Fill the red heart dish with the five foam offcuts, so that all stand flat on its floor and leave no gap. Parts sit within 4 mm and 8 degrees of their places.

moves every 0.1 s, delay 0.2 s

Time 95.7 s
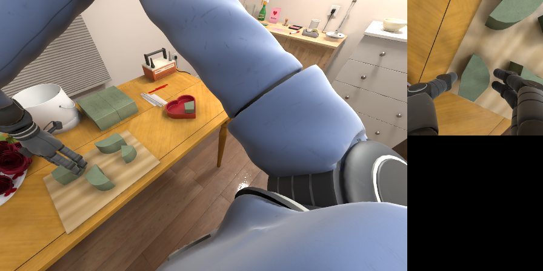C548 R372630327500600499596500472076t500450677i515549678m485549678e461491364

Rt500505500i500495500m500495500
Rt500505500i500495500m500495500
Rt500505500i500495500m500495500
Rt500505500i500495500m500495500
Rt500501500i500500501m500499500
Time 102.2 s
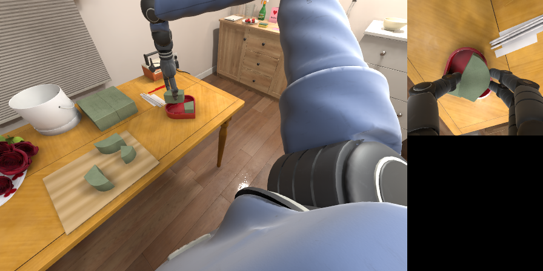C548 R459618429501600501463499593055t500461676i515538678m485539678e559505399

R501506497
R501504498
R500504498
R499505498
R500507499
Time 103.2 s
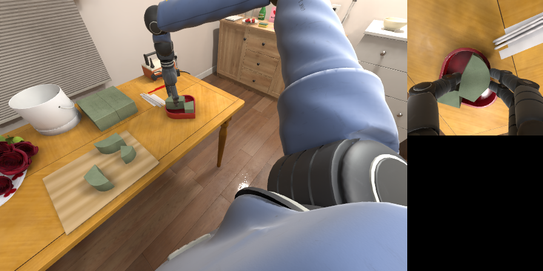C548 R460627429502600501465500594055t500461676i515538678m485539678e559510401

R500502499501501500500t500502500i500498500m500498500
Rt500499500i500501500m500501500
Rt500498500i500502500m500502500
Rt500497500i500504500m500504500
Rt500496500i500504500m500504500
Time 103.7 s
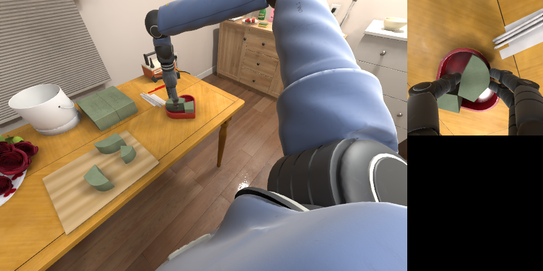C548 R459631429502600501468499595058t500459677i515540678m485540678e558511402

Rt500495500i500505500m500505500
Rt500496500i500504500
hold
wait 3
R500492499
R500484499t500503500i500497500m500497500
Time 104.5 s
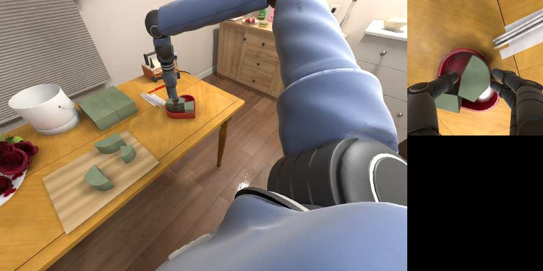C548 R459631429502600501468499595070t500453677i515545678m485545678e558511402

R499472498i500498500
R497464495500498500500t500503500i500497500m500497500e501484495
R493468485500492500500t500504500i500497500m500497500e497483495
R487479472499485500500t500501500i500499500m500499500e492487496
R481491459499478499500i500499500e486491498
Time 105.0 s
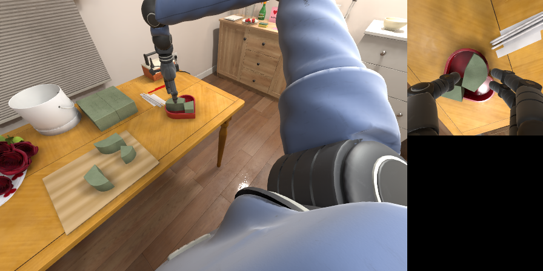C548 R459619428501600501466499594064t500456677i515543678m485543678e559507400

R476496449499472500500e481491498
R473498442499469500500
R472499440499467500500
R471499439499466500500e470492498
R472499439499467500500e468490496
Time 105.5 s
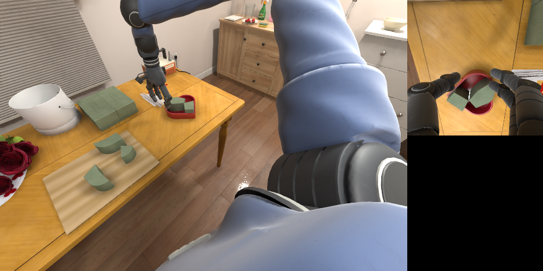C548 R448616404501600501428500569062t500457677i515542678m485542678e552500398

R472498439498467500500e466491496
R472499439498467500500e464492495
R472499439499467501500e462492493
R471500439499467501500e460493492
R474499444499469500500e461494492
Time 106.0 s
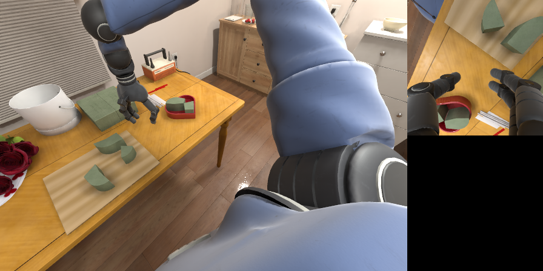C548 R433616373501600501401500515062t500457677i515542678m485542678e534494395

R477501450498473500500e463496491
R482505462499479501500
R488510474499486501500
R494513486499493500500
R497512495
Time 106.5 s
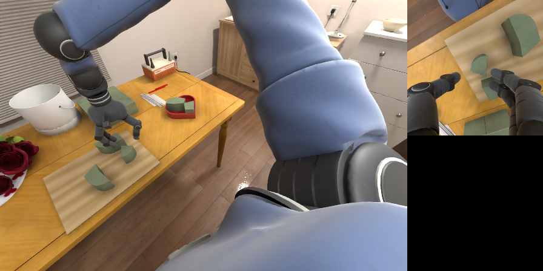C548 R422618348500600501406500467062t500457677i515542678m485542678e513489390

R499508499
hold
hold
hold
R500502499
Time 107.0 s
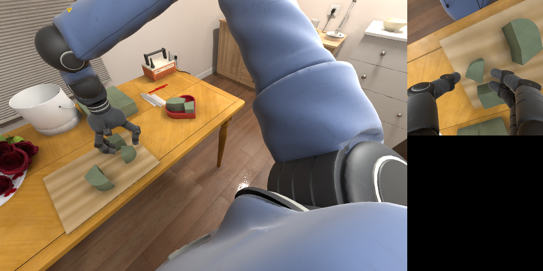C548 R420622346500600500407500463062t500457677i515542678m485542678e509493391

R500507499500500501500
R501513498
R501516498e498511505
R501515498e496509503
R500510499
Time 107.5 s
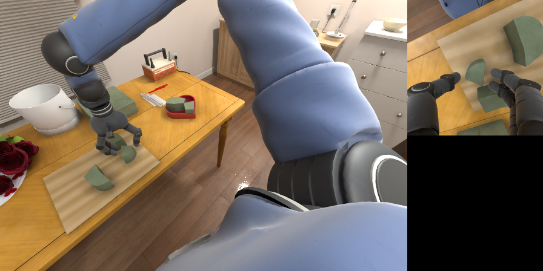C548 R421626346499600500407499464062t500457677i515542678m485542678e509495392

R500504499
hold
hold
Rt500505500i500495500m500495500
hold
Rt500505500i500495500m500495500
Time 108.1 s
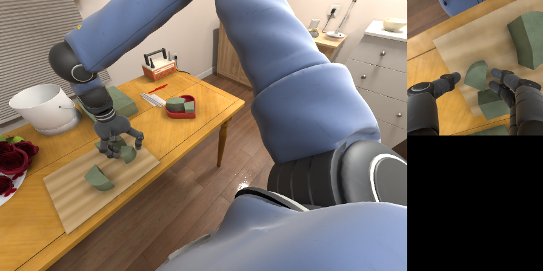C548 R421630346499600500407499464062t500457677i515542678m485542678e507498392

Rt500505500i500495500m500494500
Rt500505500i500495500m500494500
Rt500505500i500495500m500494500
Rt500505500i500495500m500494500
Rt500505500i500495500m500494500
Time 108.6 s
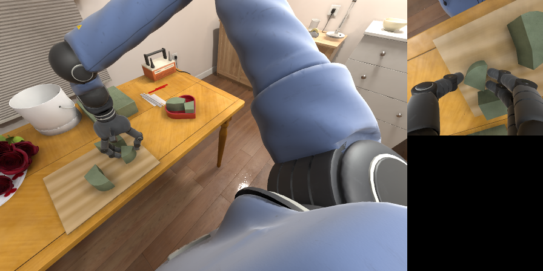C548 R421630346499600500407499464049t500464677i515536678m485535678e507498392

R500495498t500502500i500499500m500498500
R500489499t500505498i500497499m500496498
R500479499t500509497i500494498m500493497
R500467498t500511497i500493498m500492498
R500466498m500492498e512481494
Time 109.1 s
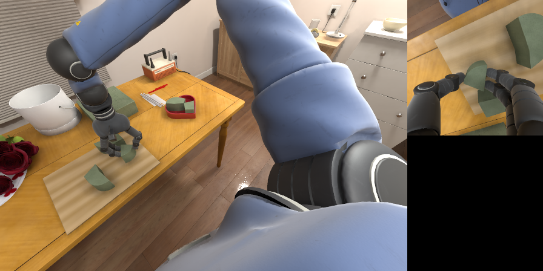C548 R421628346499600500407499464042t500467677i515532678m485531678e508497392

R500473499i500493498e509484494
R499484499
hold
hold
hold
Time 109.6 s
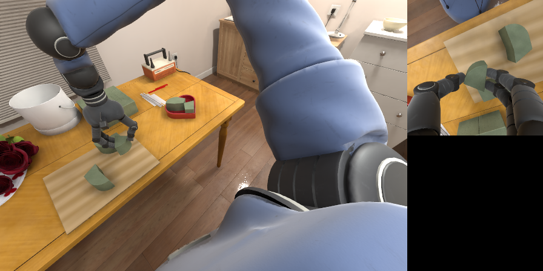C548 R421614346499600500407499463040t500468677i515531678m485531678e513488389

hold
hold
R502497502500497500500
R505495508500492500500
R510492518500484500500
R514489526500477500500e527494503
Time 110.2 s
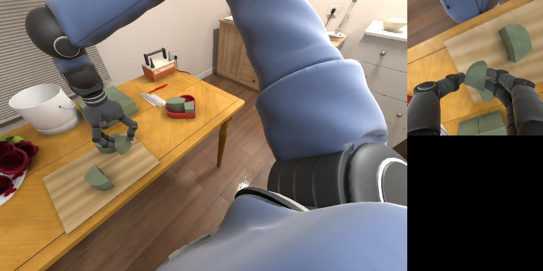C548 R421614346499600500408499462040t500468677i515531678m485531678e513488389

R518489534500470500500e532492502
R520492539501465500500e534494502
R522496542501462500500e533498503
R522497543501461500500e531499503
R522498543501461499500e529499502
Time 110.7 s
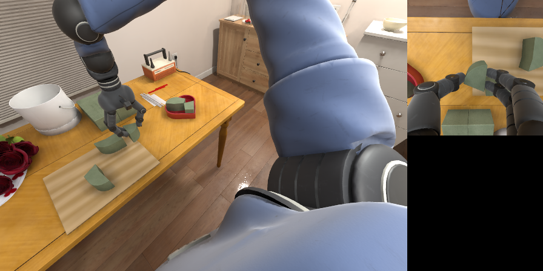C548 R429611362499600499433499426040t500468677i515531678m485531678e527485390

R522499543501462499500e527499501
R522499542501462500500e525498499
R522498542501461500500
R522498542501461500500
R523499543501462499500e518498499
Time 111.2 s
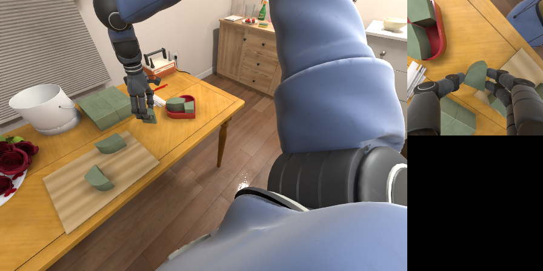C548 R440611385499600499497499400040t500468677i515531678m485531678e543484391

R522498543501462500500e516496497
R522497543501461500500
R522498542502461500500
R522498543502462500500e509497497
R522500542501462500500e505496497
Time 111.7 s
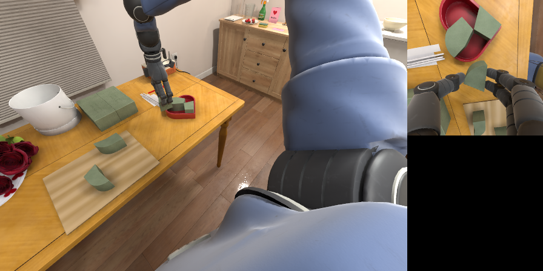C548 R451611406499600499557500418040t500468677i515531678m485531678e553482389

R522501543501461499500
R521504542501462500500
R519508536501467500500e507517509
R515509528501474500500e511526514
R510507518501483500500e508523512
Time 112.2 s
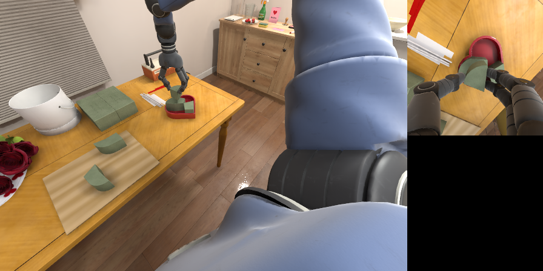C548 R464612431500600499598500481040t500468677i515531678m485531678e556480388

R505504509501490500500e503514507
Re500508504
R500498499
hold
hold
